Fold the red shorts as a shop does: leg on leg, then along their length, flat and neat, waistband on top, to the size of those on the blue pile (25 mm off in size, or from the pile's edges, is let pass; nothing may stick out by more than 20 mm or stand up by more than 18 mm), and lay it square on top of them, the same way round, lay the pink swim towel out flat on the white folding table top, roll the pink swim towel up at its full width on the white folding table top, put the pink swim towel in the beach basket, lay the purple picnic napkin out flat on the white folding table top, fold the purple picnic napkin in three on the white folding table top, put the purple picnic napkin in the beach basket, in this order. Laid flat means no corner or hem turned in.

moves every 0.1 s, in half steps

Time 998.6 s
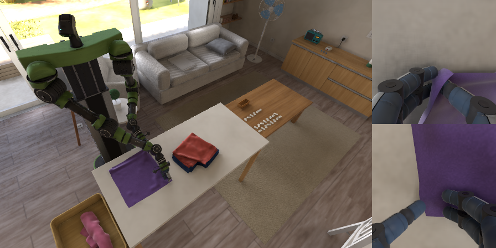C548 R487831416521593469444537574020t500481645i512518647m488518647e390747459 L442831476532588466561453436000t500506646i512496648m488497647e402764587

L497502505
L495502509
L495502509
L493502511
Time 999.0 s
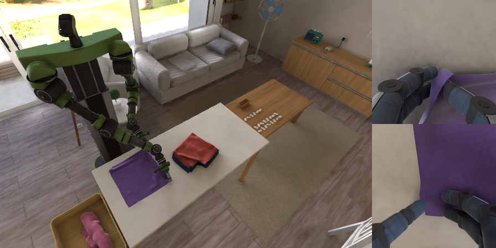C548 R487831416521593469444537574020t500481645i512518647m488518647e390747459 L441832477532588466561453436000t500506646i512496648m488497647e403763588

L495502509
L496502508
hold
hold
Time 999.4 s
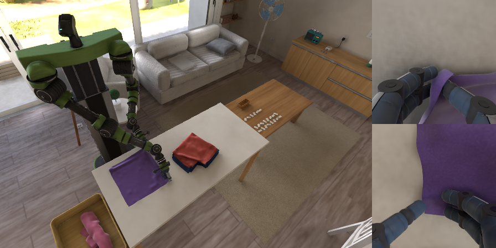C548 R487831416521593469444537574021t500481645i512518647m488519647e389747459 L441832478532588466561453436000t500507646i512496648m488497647e403763589

hold
L497500500510498510500i500515492m500512494
Rm500502501 L496496501519496518500t500491494i500507495m500505496
L494492502528496526500t500506498i500492498m500491499
